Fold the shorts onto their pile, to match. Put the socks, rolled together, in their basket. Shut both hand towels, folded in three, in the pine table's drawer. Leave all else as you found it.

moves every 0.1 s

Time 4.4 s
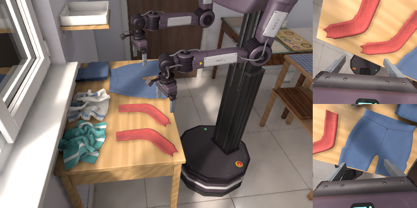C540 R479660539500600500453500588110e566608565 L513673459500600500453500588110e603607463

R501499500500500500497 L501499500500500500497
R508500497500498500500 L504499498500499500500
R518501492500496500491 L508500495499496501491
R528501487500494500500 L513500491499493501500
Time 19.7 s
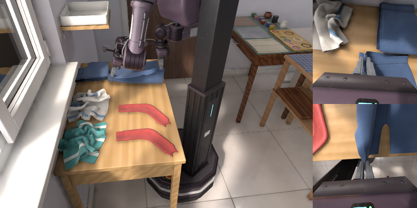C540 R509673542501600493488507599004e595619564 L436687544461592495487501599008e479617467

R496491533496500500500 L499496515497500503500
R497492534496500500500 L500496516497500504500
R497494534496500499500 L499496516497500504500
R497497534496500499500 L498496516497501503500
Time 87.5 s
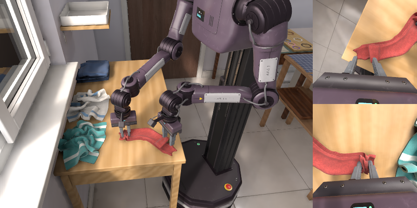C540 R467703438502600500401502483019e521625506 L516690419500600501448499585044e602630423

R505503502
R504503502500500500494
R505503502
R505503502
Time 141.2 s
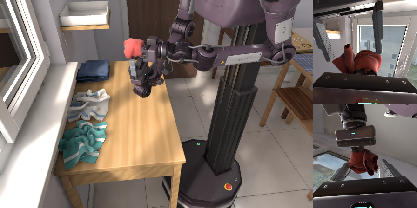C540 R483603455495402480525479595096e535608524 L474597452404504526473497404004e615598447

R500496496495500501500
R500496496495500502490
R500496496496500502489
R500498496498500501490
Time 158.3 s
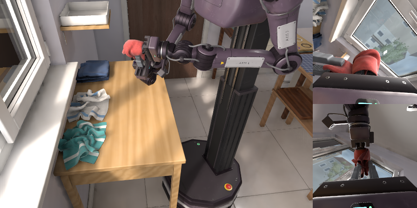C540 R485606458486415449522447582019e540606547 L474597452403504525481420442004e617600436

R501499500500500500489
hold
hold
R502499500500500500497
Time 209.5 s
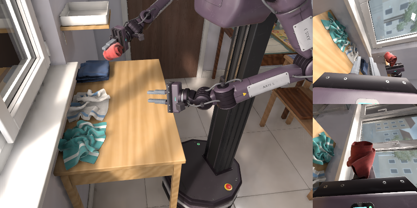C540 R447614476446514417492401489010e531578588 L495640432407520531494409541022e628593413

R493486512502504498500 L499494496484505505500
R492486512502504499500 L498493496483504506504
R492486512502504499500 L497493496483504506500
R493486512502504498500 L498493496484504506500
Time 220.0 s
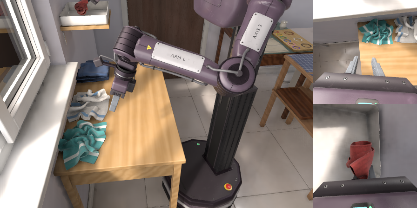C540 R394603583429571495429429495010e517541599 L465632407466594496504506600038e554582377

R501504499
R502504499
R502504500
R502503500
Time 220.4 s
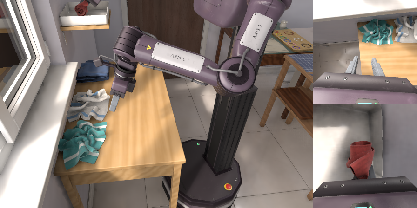C540 R394606583429571495429429495010e516540598 L465632407466594496504506600038e554582377

R502503500
R502504500
R501503499
hold
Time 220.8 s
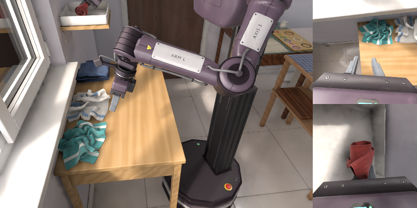C540 R393608583429571495430429495010e515539598 L465632407466594496504506600038e554582377

hold
R503498500
hold
R503498499500500500514
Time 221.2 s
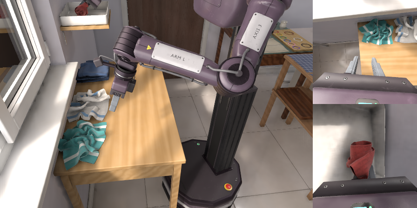C540 R393608583429571495429429495010e515540598 L465632407466594496504506600038e554582377

R502498499500500500504
R501497499500500500515
R500496499
R499495499500500500522
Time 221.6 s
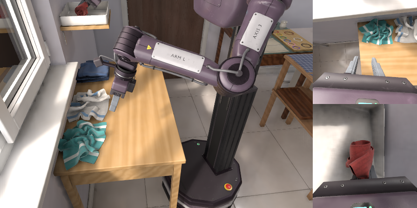C540 R393607583429571495430429495014e515539598 L465632407466594496504506600038e554582377

R498494500
R497494500500500500526
R497494499
R497494499500500500510
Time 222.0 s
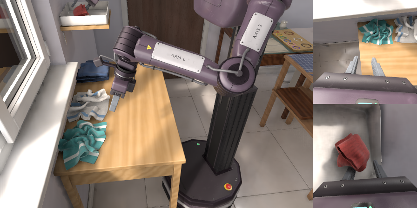C540 R391606583429571495430429495049e513537597 L465632407466594496504506600038e554582377

R498494499
R499494499
hold
R502497501
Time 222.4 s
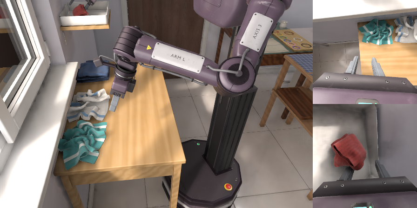C540 R389604582430571495429429495059e512536597 L465632407466594496504506600038e554582377

R502497502
R502498504500500500505
R502499507
R502499509
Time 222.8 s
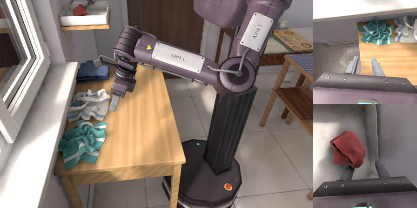C540 R389604585430571495429429495061e512536597 L465632407466594496504506600038e554582377

R502498510
R502498511500500501497
R502497511
R503496510500500500500
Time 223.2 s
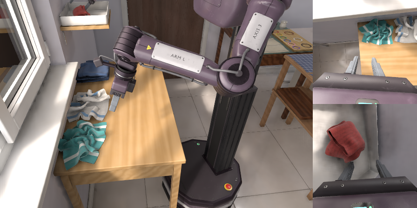C540 R389604590429570495430429495064e512536597 L465632407466594496504506600038e554582377

R503495509
R505493507
R507489506
R509486505
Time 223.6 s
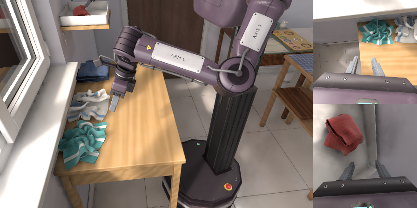C540 R390601593429571495430429495061e514539598 L465632407466594496504506600038e554582377

R511485503
R510488501
R506494500
hold
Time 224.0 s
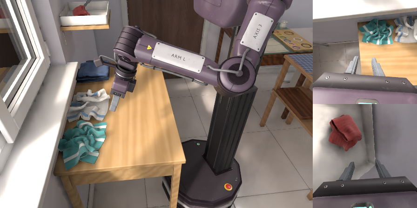C540 R393597595429571495430429495061e518542599 L465632407466594496504506600038e554582377

hold
hold
R502498499
hold
hold
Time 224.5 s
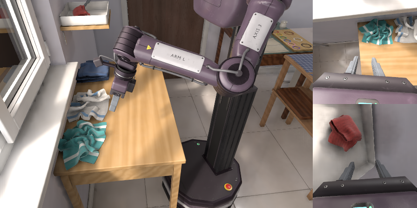C540 R393597594429571495430429495061e518542599 L465632407466594496504506600038e554582377

R502498498
R502498498
R502498499
hold
R503497500
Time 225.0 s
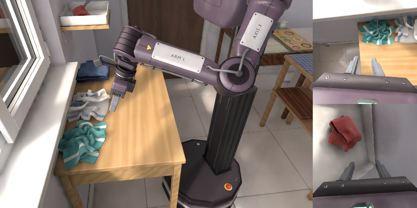C540 R393597594429571495430429495061e517542599 L465632407466594496504506600038e554582377

R505489499
R507480498
R508474496
R510472493500500500503
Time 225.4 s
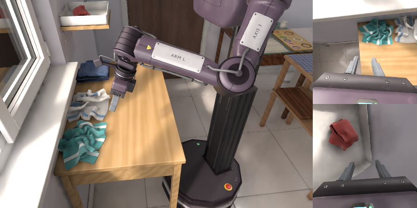C540 R395590594429570495430429495061e519544599 L465632407466594496504506600038e554582377

R510474488500499501500
R509478483500498501495
R509482475500497502500
R509484468500497502492
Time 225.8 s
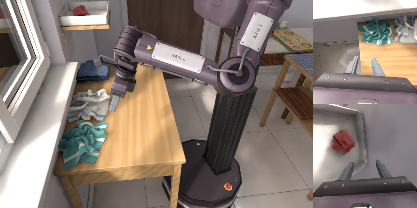C540 R398580586428569493431428493064e521547599 L465632407466594496504506600038e554582377

R509489468500497502500
R509492469500496502487e502499501
R509495469499496502500
R509496470499497502500
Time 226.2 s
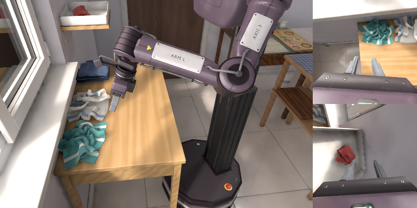C540 R401576572426567489434426490051e523548599 L465632406466594496504506600038e554583377

R508497476
R506498483500498501500
R503498490
R502499497500499500503
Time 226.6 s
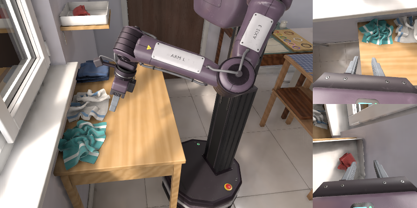C540 R403576565426566487435425489051e523549599 L465632406466594496504506600038e553583377

R502499499500500500500
hold
R502498499500500500496
hold
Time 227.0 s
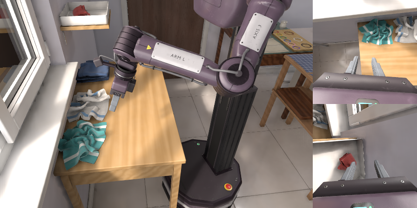C540 R403576565426566487435425489054e523549599 L465632407466594496504506600038e553583377

hold
R502499499500500501506
hold
R502499500500500500500
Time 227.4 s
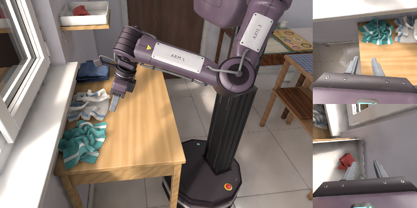C540 R403576565425565487436424489050e523550599 L465632407466594496504506600038e554583377

R503499494499500501500
R505499484497500502500 L500500499e498496498
R507499474494500504500 L498501499500501500500e496493496
R508499465492500506503 L497501499e495493497
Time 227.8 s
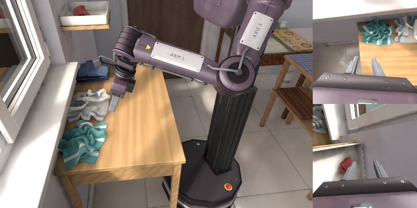C540 R405576558423562484438422492050e525551599 L464633406466594496505506600038e553581376

R509500462492499506500 L496500500e494494498
R510502463492499506500 L496501499e494494498
R510503463491499507497 L496501499e494494498
R509503464491500507500 L496501500500501500500e494494498
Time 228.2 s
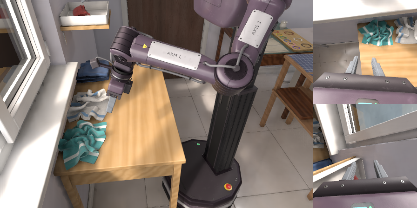C540 R408577542418552476446416503053e528556599 L462634406466594496505506600038e551578375

R508504465491500505493 L496501499e494495499
R508504464490501503500 L496501499
R509506465489503500492e489494499 L496501499500501501500
R509510466489504497500e484487501 L496501499
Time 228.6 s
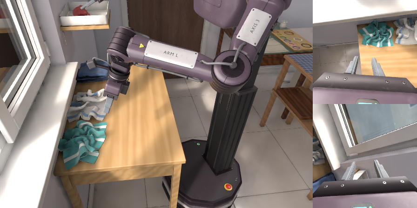C540 R411580526416545471449416517047e527557598 L459634406465594496507507600038e549577374

R509514466488504496496e479482500 L496502499499501500500
R510518466488504495500 L495501499
R510519470489504495500 L496501499500501500500
R508515477491503496500e476477497 L497501499
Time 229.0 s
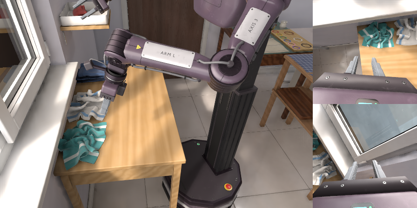C540 R415588512417546468445424535043e518548598 L457635406466594496508507599038e548577375

R508513483493503497500e484496494 L498501498
R508513483493503497500e494522493 L498501498
R509516477491503496503 L497501499499501500500
R509521473490504494500 L496501500
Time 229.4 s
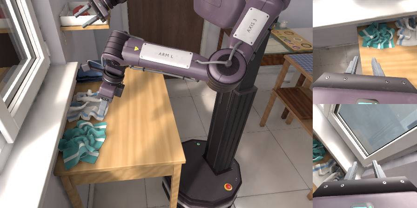C540 R417595503418546467443432547043e514555594 L455636405466594496509508599038e547577376

R510522471491505492500 L495502499500501500500
R510521471492507491497 L495502498
R511521472493508490500 L496502498500501500500
R513523473494507490500 L496502499
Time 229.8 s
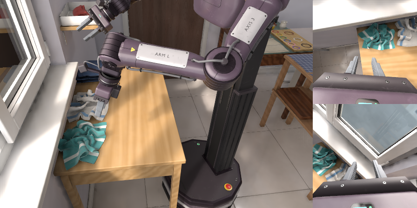C540 R421605491421553469440447561046e514575583 L452637405466594496510508599038e545576377

R513523475495507490500 L496502499500501501500
R513523475495508490493 L496502500
R513523476494508490500 L497502500499501500500
R513523478494508489500 L496502499
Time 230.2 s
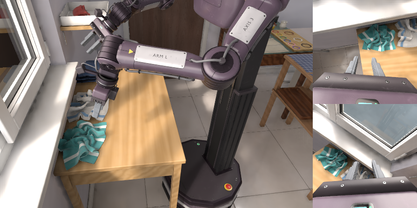C540 R426615479427563473441462572039e513587571 L450639405466594496512509599038e543576378

R514522480494508489500 L496502499
R514520481494508490500 L497502499500501500500
R513518482495508491500 L497501500
R512517484497509491500 L497501500
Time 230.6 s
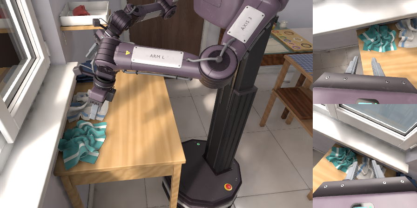C540 R432625471435572476446478581039e515595560 L448640404466594496513509599038e542575379

R511516486498511491500 L497502500
R512515486498511491500 L497502499
R513515486498511491500 L498501499500501500500
R513514487498511491500 L498501500
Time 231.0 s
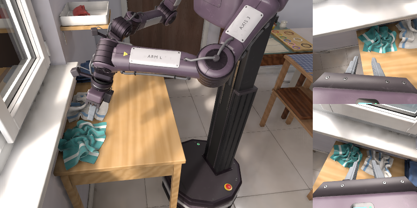C540 R437632464442580484458488590039e515600550 L446641404466594496513509599038e541575380

R512514488498511491500 L498501500
R511514489498511491500 L498501500
R510513491498511491500 L498501500
R509512493498510491500 L498500501499501500500
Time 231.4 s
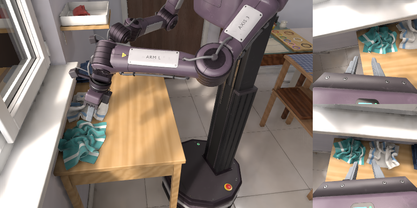C540 R441639459452587491473495596039e517603540 L444642404466594496514509599038e540575381

R508509495499508493500 L498500501
R507506498500506496500
R503502500500503498500 L501500500
hold
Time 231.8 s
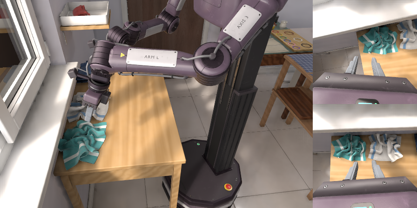C540 R443642458458591494482498598039e518604535 L443642404466594496514510598038e539575381

hold
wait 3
R501500501
R500501502
hold
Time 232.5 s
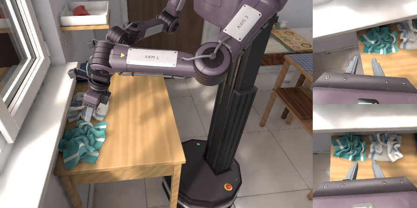C540 R443642458458591494481498598039e518604535 L444642404466594496514510598038e539575381

R500499502
hold
hold
R501500500
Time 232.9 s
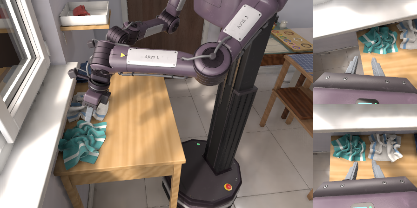C540 R443642458458591494481498598039e518604535 L444642404466594496514510598038e539575381

R501503500e499504498 L501503501e498503501
R501509500e499510498 L501510501e498510501
R501517501e499517498 L501516500e499517501
R501522501e499520498 L501522500e499520501
